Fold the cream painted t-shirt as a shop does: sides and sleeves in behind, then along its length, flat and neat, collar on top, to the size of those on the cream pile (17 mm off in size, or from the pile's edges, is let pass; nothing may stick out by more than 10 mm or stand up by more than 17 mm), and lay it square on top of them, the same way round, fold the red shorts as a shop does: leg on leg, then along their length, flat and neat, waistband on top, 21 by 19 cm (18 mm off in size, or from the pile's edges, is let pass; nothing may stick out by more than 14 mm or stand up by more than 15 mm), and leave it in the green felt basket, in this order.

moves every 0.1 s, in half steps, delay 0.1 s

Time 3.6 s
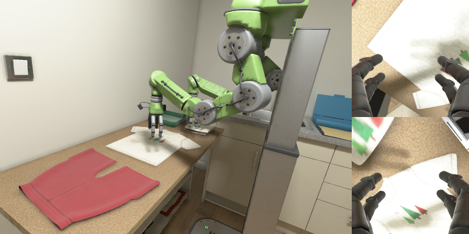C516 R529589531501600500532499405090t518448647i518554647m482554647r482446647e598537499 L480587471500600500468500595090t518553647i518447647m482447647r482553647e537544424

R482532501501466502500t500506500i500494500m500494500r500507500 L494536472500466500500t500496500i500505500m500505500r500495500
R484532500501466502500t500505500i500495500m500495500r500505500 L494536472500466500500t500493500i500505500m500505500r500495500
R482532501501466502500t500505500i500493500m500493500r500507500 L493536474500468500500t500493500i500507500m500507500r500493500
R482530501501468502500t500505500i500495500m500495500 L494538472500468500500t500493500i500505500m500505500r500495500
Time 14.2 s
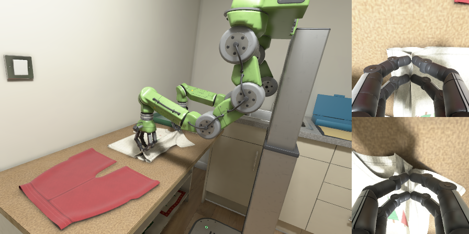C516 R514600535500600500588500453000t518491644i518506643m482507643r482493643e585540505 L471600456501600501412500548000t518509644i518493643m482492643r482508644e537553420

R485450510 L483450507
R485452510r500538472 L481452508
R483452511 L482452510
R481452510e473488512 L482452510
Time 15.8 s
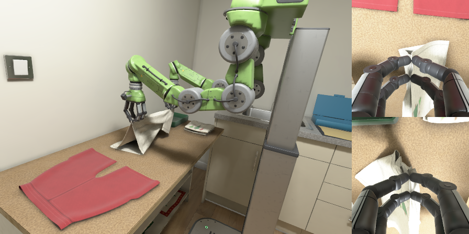C516 R499570543500600500588500452000t518491644i518506643m482506643r482493644e568527512 L457570464501600500412501548000t518509644i518493643m482492643r482508644e520533429

hold
hold
hold
hold
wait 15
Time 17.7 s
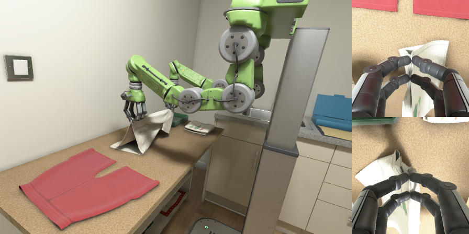C516 R499570543500600500588500452000t518491644i518506643m482507643r482493643e568527512 L457571464501600500412501548000t518509644i518493643m482492643r482508644e520533429

Rt500529482
hold
Rr500537471
Rt500529481i500463472r500535473
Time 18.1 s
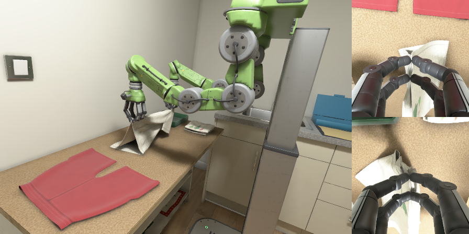C516 R499570543500600500588500452000t518491644i518506643m482504643r482495643e568527512 L457571464501600500412501548000t518509644i518493643m482492643r482508644e520533429

hold
hold
hold
hold
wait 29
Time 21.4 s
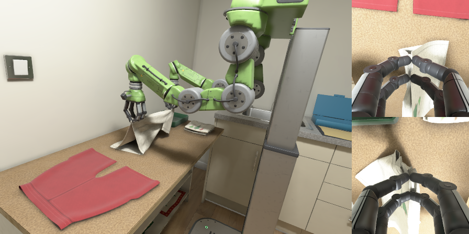C516 R499570543500600500588500452000t518491644i518506643m482504642r482495643e568527512 L457571464501600500412501548000t519509644i518494643m482492644r482508643e520533429

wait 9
R506500499 L504502498
R509504495 L507506496
R514512492498500501500 L514512492e512506493
R519518490 L521516489e521506489
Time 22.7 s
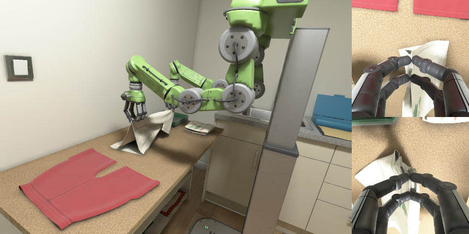C516 R500571543500600500588500452000t518491644i518506643m482504642r482495643e568527512 L457571464501600500412501548000t519509644i518494643m482492644r482507643e520534428

R526526486 L527524488e530508484
R530532484 L533532485499500503500e535514481
R532538480e516514491 L534538484e535526481
R532540480 L533542482
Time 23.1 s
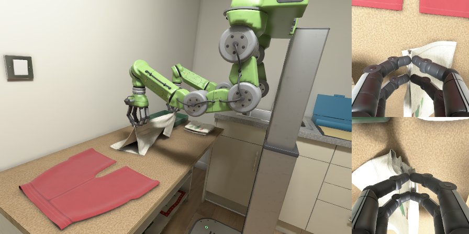C516 R505577540500600499588500452000t518491644i518506643m482504643r482495643e575532509 L463577461500600500412500548000t519509644i518494643m482492644r482507643e528537424

R531542481 L532544483
R530544484 L530544484
R528544485 L529544487
R528546485 L526544486
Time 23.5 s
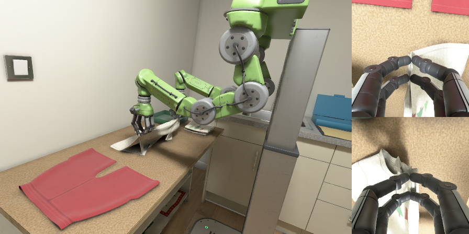C516 R511585536500600499588500452000t518491644i518506643m482504642r482495643e580536507 L468585458500600500412500548000t519509644i518494643m482492644r482507643e533542422

R526546486 L526546486
R526548486 L526548486
R525548487 L525548487
R522548486 L523548488
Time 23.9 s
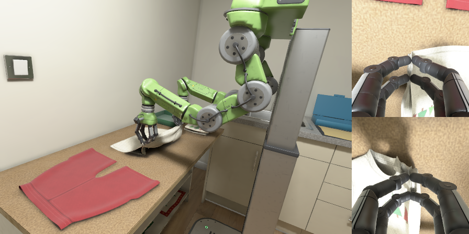C516 R517596533500600499588500452000t518491644i518506643m482504642r482495643e588542503 L474596455500600500412500548000t519509644i518494643m482492644r482507643e541549418

R520548487 L521548489
R519546490 L519546490
R516538491 L516538491
R512530493 L512530493
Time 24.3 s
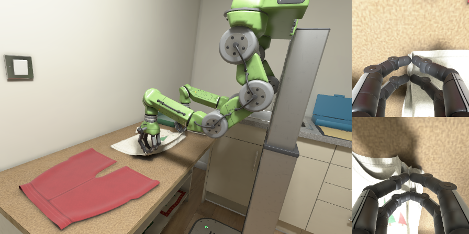C516 R520606531500600499588500453000t518491644i518506643m482504642r482495643e592545502 L478606453500600500412500548000t519509644i518494643m482492644r482507643e545552415

R509520495 L509520495m500539471
R505512497t500528482i500463473m500465474r500535473 L505512497i500536474r500463472
Rt500519489i500474484m500476485r500524484 Lt500482490i500525485m500528483r500474484
R502500499t500498499i500499499m500502499r500499499 Lt500502499i500500499m500502497r500499498
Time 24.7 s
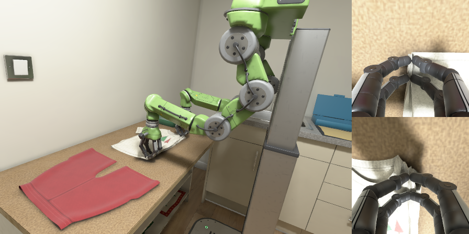C516 R522610530500600499588500452000t518491644i518506643m482504643r482495643e593547501 L479610452500600500412500548000t519509644i518493643m482492644r482507643e546554415

Rt500483502i500519503m500521503r500479503 L502498499t500517503i500481504m500483503r500518503
Rt500480502i500523503m500523503r500478503 Lt500520503i500477504m500479503r500522503
Rt500482502i500523503 Lt500518503i500478504m500479503r500523504
R502500499t500493501i500510502m500510502 Lt500506500i500490501m500490501r500510501
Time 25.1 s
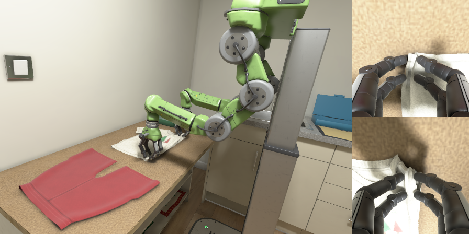C516 R522610530500600499588500452032t518475646i518523646m482522645r482478646e593547501 L479610452500600500412500548032t519526647i518477646m482477646r482523646e546554414

Ri500503501 Lm500498500
Rt500501500i500499500 Li500501500r500499500
Li500501500
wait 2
R500494500 L500494500
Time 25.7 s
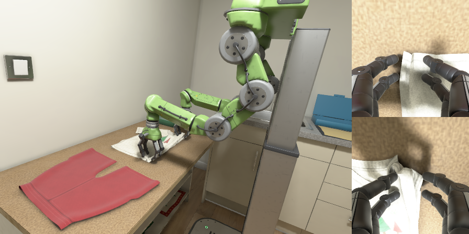C516 R522610530500600499588500452040t518472646i518528647m482528647r482473646e593547501 L479610452500600500412500548040t519528646i518472647m482472647r482528647e546553414

R499488503 L498488501
R497478504 L496478502
R493470504501498502500 L495468503
R489462506 L488462507
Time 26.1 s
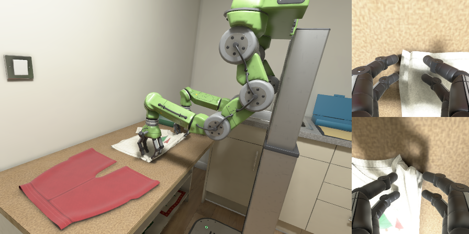C516 R521606531500600500588500453040t518472646i518528647m482528647r482473646e592545501 L478606452500600500412500548040t519528646i518472647m482472647r482528647e545552415

R484460509502496499500 L482462510
R475474513502492499500 L474474514
R466488516500490500500r500499500 L466488516
R460498522500488500500 L459498520
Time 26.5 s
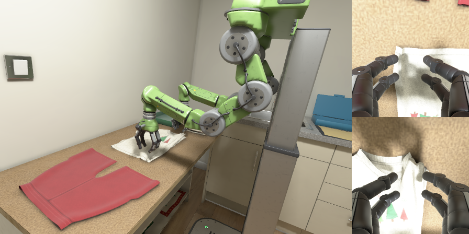C516 R516601533500600500590500457040t518472646i518528647m482528647r482473646e587543504 L473601455500600500412500548040t519528646i518472647m482472647r482528647e539550418

R453498523500488500500t500499500i500501500m500501499r500498500 L452498526
R448498526500486500500 L445498529
R444498526501484502500i500502500m500502500 L442498531
R440496528501482502500t500499500i500501500 L438498533
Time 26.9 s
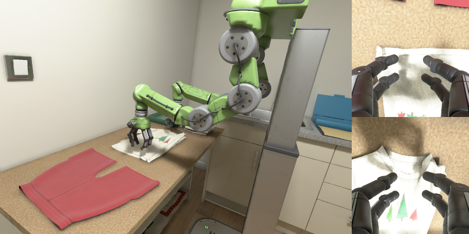C516 R505601539500600500594500467042t518471646i518529647m482529646r482471646e575542509 L461601461500600500412501548040t519528646i518472647m482472647r482528647e528549424

R440498528501480502500i500501500r500499500 L437498534
R438496529501480502500 L435498535
R440498528501482502500t500499500i500501500 L437498534
R442496527501484502500 L441496534
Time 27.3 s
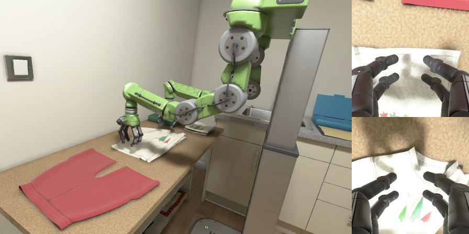C516 R492601545500600500598500480044t518470646i518530647m482530647r482470646e562538514 L448601469501600499412501548040t519528646i518472647m482472647r482528647e515545432

R448498526501484502500 L444498530
R452502524501486502500 L449502528
R457510521501488502500 L454510525
R462520518501488502500 L460520522
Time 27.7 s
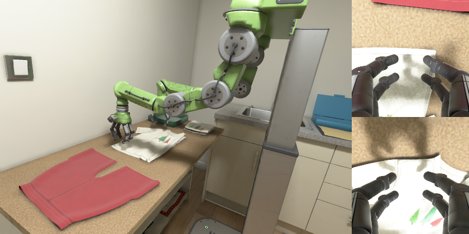C516 R481602550501600500599499490045t518470646i518530647m482530647r482470646e551534519 L437602475501600499412501548040t519528646i518472647m482472647r482528647e504539438

R468528517501490502500 L465530519
R475530513499492503500 L474530514
R482526510 L481526510
R491518505501496502500 L489516506
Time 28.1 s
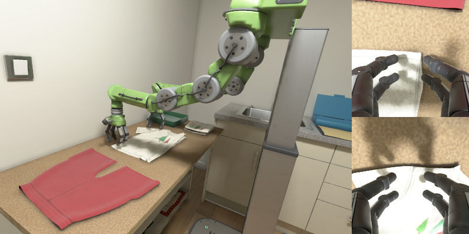C516 R475608553500600499600500496045t518470646i518530647m482530647r482470646e545533522 L430608478501600499412501548040t519528646i518472647m482472647r482528647e498536441

R496508502 L495508503
R500502500 L500502500
R502500499
hold
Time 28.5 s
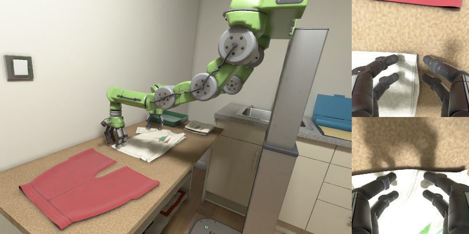C516 R474609553500600500600500497045t518470646i518530647m482530647r482470646e544533523 L429610479500600500412500548040t519528646i518472647m482472647r482528647e497535442

hold
R502500499 L502500499
R504504498 L504504500
R503508496 L505510502
R502512495 L508512502
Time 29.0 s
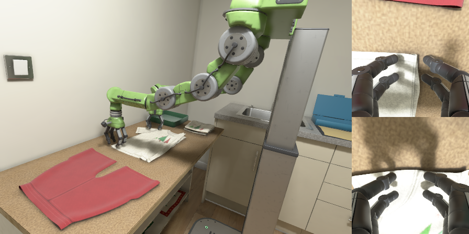C516 R474610553500600500600500497045t518470646i518530647m482530647r482470646e544533523 L429610479500600500412500548040t519528646i518472647m482472647r482528647e497536442

R502514495 L508512502
R503514496 L509512500
R503512496 L507512501
R503510496 L506510499
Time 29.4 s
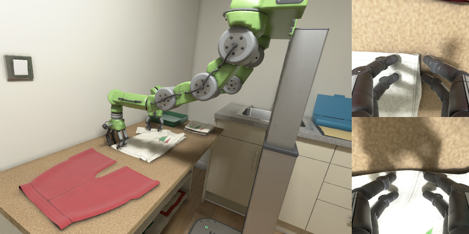C516 R474613553500600500600500497045t518470646i518530647m482530647r482470646e543534523 L430613479500600500412500548040t519528646i518472646m482472646r482528647e497536442

R503510496
Rm500501500 L504508500
Li500498501
Rm500501501r500499501 Lm500498501
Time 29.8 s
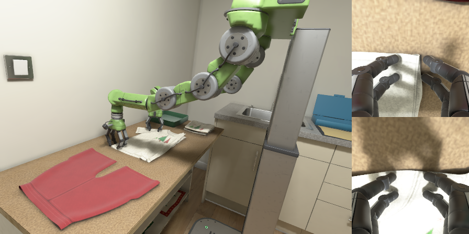C516 R474613553500600500600500497045t518470646i518530646m482530646r482470646e543533523 L430613479500600500412500548039t519528646i518473646m482473646r482528647e497536442

hold
L504506500i500498501
R504506498t500502500i500498500m500499501r500501500 Lt500498501i500501501m500501501r500498500
Rt500506499i500491498m500492499r500509498 L506506499t500494499i500509498m500509498r500490498
Rt500518495i500474492m500475493r500526492 L508506498t500499500i500502500m500502500r500498500
R503508496t500530488i500459481m500458481r500542480 L508506498t500496499i500506499m500506499r500494499
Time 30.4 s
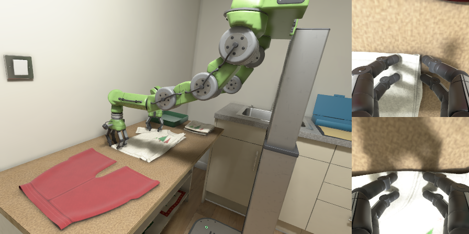C516 R474614552500600500600500497029t518477645i518522644m482524645r482479645e543534523 L431613479500600500412500548032t519524646i518476645m482476645r482523646e497537442

Rt500533484i500457475m500455474r500543474 L506504499t500485495i500520493m500520493r500481493
Rt500520491i500474487m500473486r500526486 L506504499t500472488i500537482m500537482r500463481
R503502501t500515494i500482492m500478490r500521490 L505504497t500467483i500543474m500543474r500457473
R503504501t500509497i500489497m500485495r500514495 L507500496t500478489i500529483m500530482r500470482
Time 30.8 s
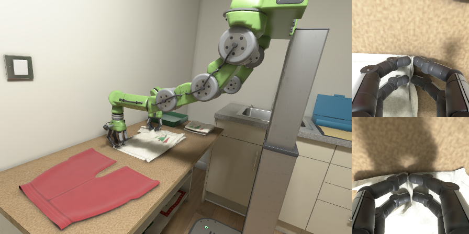C516 R473615552500600500600500497000t518489642i518505639m482509641r482493641e543534523 L431614479500600500412500548000t519510641i518494639m482492640r482508640e498538442

R504508500t500491505i500515508m500511506r500487507 L507500496t500484494i500521490m500524489r500477489
Rt500489505i500518508m500513506r500484506 L505504497t500486495i500519492m500521491r500479491
Rt500492504i500510506m500507504r500492505 L505506497t500484493i500522489m500524488r500476488
Rt500503500i500493499m500494499r500506499 L506506499t500485493i500520490m500522489r500477489
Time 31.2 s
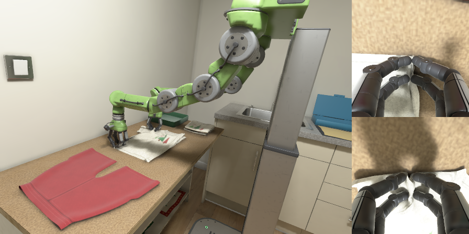C516 R473614552499600501600501497014t518484646i518514645m482514645r482486645e543534523 L432614479499600500412499548000t519509643i518494642m482492642r482508642e499538441

R506512499t500513495i500481492m500482493r500520492 L508508498t500483492i500521489m500523488r500476488
R506510499t500523488i500467481m500469482r500533481
Rt500527484i500465475m500464475r500537474 L509508495t500480489i500526484m500528483r500471483
Ri500466476m500464475 L511508494t500474484i500534476m500536475r500464475
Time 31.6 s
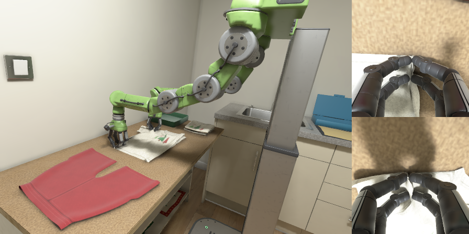C516 R473614553499600500600501497000t518490644i518505642m482508643r482492643e543534523 L432614478499600500412499548000t519509644i518494642m482492643r482508643e500539441

Rt500527484i500466475m500463474r500537473 L512508493t500473483i500535475m500537474r500463474
Rt500527483i500465474m500462473r500538472 L512508493
Lt500472482r500462473
R505508497 L512508496m500537473
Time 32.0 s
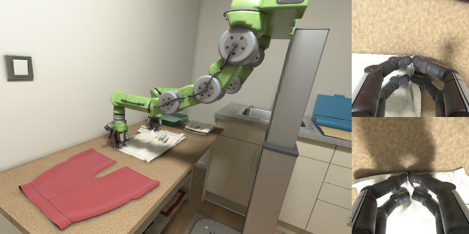C516 R473614553499600500600501497000t518490644i518505642m482508643r482492643e543534523 L433614478499600500412499548000t519509644i518495642m482493643r482508643e501540440

L512510496
L512508496
hold
hold
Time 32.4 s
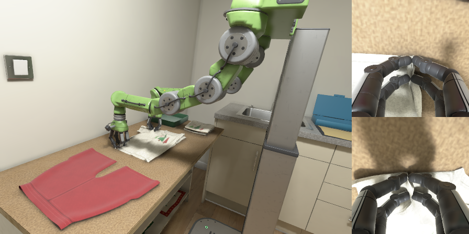C516 R473614553499600500600501497000t518490644i518505642m482508643r482493643e543534523 L434614478499600500412499548000t519509644i518495642m482493643r482508643e501540440

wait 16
R506504499500500500500 L507504496
R506498499 L505496497502500499500
R506486499501502502500 L505484497503500501500
R506470499503504505500 L503470496502500504500i500535474
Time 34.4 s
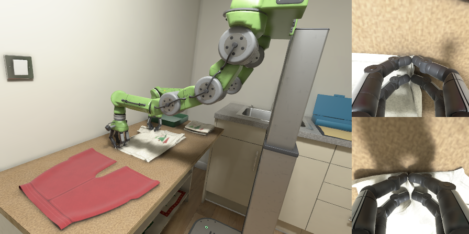C516 R473613552499600500600501497000t518490644i518505642m482508643r482492643e544535522 L434613478499600501412499548000t519509644i518494642m482493643r482508643e502541439

R504456500505506509500 L499452498504500507500
R503450501505506509500 L497444499505498509500
R500448500506508511500 L496444502506500511500
R499448503506508511500 L495446503507500512500
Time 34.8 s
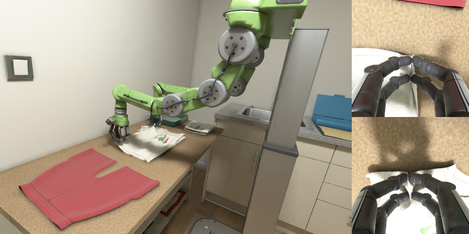C516 R473605553493600504599507493000t518490644i518504642m482508643r482492643e548536520 L434604478494600504412493547000t519509644i518495642m482493643r482508643e505542438

R496450502505508513500 L493448504508500514500
R493450504506508515500 L490446503508500514500
R491452505507508517500 L488446504509500516500
R490450507508508519500 L488446507510500518500
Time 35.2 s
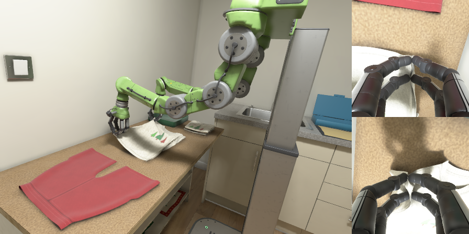C516 R471593554482598509597519487000t518490644i518504642m482508643r482492643e554537518 L431592479482598510414480546000t519509644i518495642m482493643r482508643e509542435

R488452507509510520500 L486450508510500519500
R486454508509510520500 L484452509510500519500
R486460508508508519500 L486458508510500518500
R488468507507506517500 L488466507509500516500
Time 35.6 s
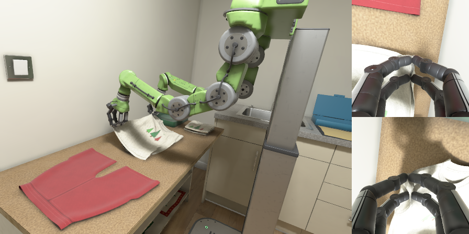C516 R468584556469594517593534482000t518490644i518504642m482508643r482492643e558538516 L427582481470594517417465544000t519509644i518495642m482493643r482508643e512543434

R490478503505504513500 L491476505507500512500i500535475
R494486501503504510500 L495484503505500509500
R500492500
hold
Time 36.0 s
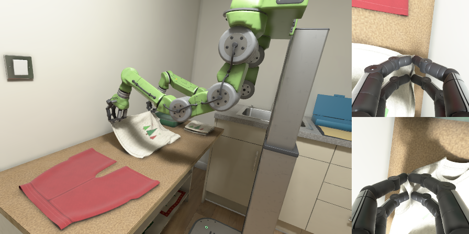C516 R466581556463591520589540481000t518490644i518504642m482507643r482492643e559540515 L425578482464591520420459543000t519509644i518495642m482493643r482508643e513544433

hold
hold
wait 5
R500496500501500502500 L501494502501500502500
R498492501502500504500 L499490503502500504500
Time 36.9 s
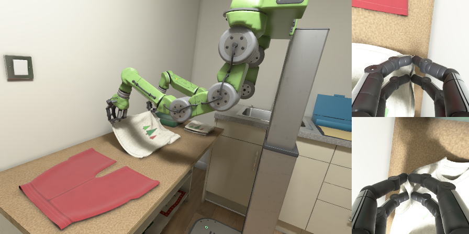C516 R466581557463591520589541481000t518490644i518504642m482507643r482492643e559540515 L425578482464591520420458543000t519509644i518495642m482493643r482508643e513544433

R495484503503500505500 L496482502503500505500
R493476504505502509500 L493476504505500509500
R489466506505504513500 L489466506507500512500
R488458507506504515500 L488460507508500514500
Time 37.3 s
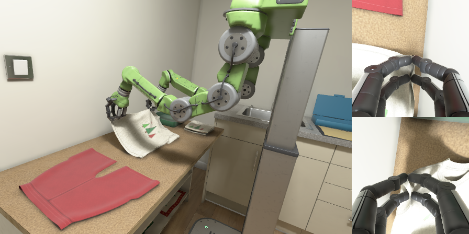C516 R464576558458588523587546481000t518490644i518504642m482507643r482492643e560540515 L424574483459588523422453542000t519509644i518495642m482493643r482508643e513545433

R485450510508504519500 L484450509510500518500
R483446511507504521500t501528483 L482444512510500519500
R482442512507504521500 L482440512510500519500
R481440510507504521500r500539471 L482440512509500520500
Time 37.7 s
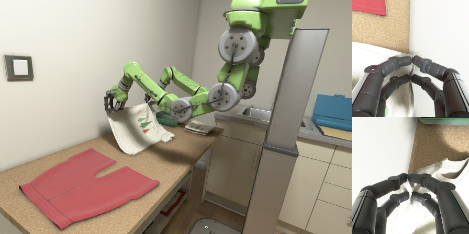C516 R460565560447580528579558481000t518490644i518504642m482507643r482492644e561540514 L419563485448581528429441538000t519509644i518495642m482493643r482508643e513544433

R481438510507504521500 L482438510510500519500
R481438510507504521500 L482440510510500519500
R482438510506504519500e496490500 L482438510510500519500
R482438510506504519500e494488501 L482438510510500518500r500461472
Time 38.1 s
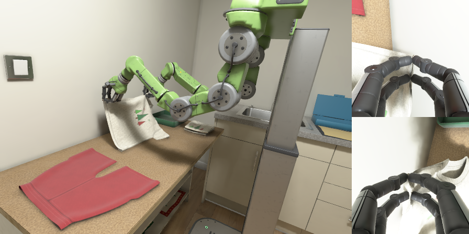C516 R455553563437571533569570482000t518490644i518504642m482507643r482492644e560539515 L415550488438571534438429534000t519509644i518495642m482493643r482508644e513543433

R482438510506506519500 L482436510510500518500
R484438509506506519500 L482438510510500518500
R484438509505504518500 L485438510509500516500
R484436509503504519500 L485436510509500516500
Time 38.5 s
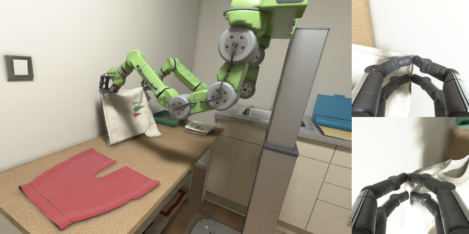C516 R452541564431562538560578482000t518490644i518504642m482507643r482492644e559538515 L411539490431562537446421529000t519509644i518495642m482493643r482508644e511542434

R484436509503504519500m500463473 L484436509509500516500
R486438508503504519500 L486438508509500516500
R486436508501504518500 L486436508508500514500r500461471
R486438508500504516500 L486438508508500514500
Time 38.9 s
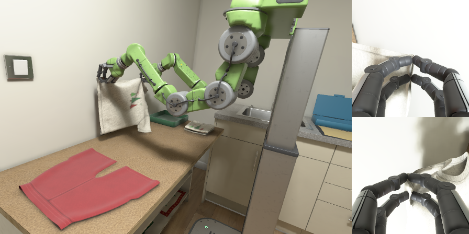C516 R447527567424551541548586482000t518490644i518504642m482507643r482492644e556535516 L407524492424551541455414524000t519509644i518495642m482493643r482508644e508539436

R489444508500504516500 L488444507507500512500
R492452507500504513500 L491452505506500511500
R493458504501502511500 L493458504504500507500
R496466500499502507500 L496466502503500505500
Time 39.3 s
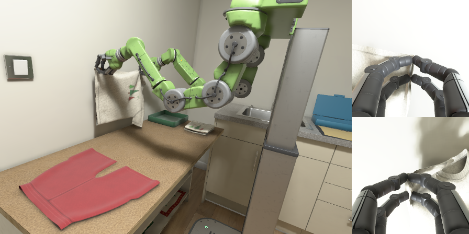C516 R445517568421545543540590481000t518490644i518504642m482507643r482492644e554533517 L404515494421545543461410521000t519509644i518495642m482493643r482508644e506536437

R498478501498502505500 L498478501503500505500
R500486500500500504500 L500486500
L500492500
R502496499
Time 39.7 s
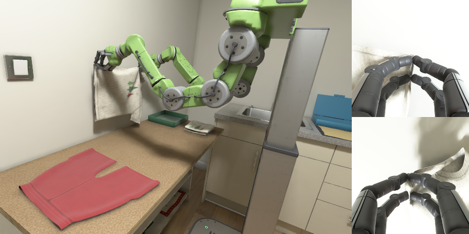C516 R444514568420542543537591480000t518490644i518504642m482507643r482492644e552532518 L403511494420542543463409520000t519509644i518495642m482493643r482508644e505535438

hold
hold
hold
hold
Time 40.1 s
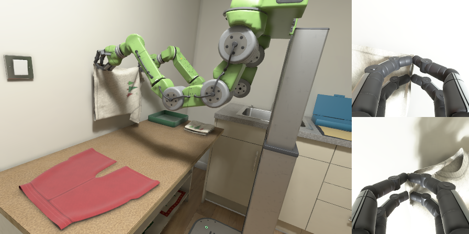C516 R444513569420542543537591480000t518490644i518504642m482507643r482492644e552532518 L403511494420542543463409520000t519509644i518495642m482493643r482508644e505535438

hold
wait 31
L504498498
R506500499 L505500497
R508502498 L507504496
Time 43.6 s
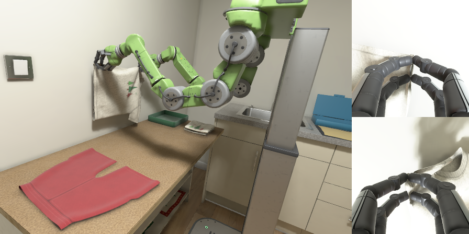C516 R444513569420542543537591480000t518490644i518504642m482507643r482492644e552532518 L403511494420542543463409520000t519509644i518495642m482493643r482508644e505535438

R512508493499500498500 L512508493
R518510490 L516512491499500498500
R523516488 L521516489
R529520487 L526522486
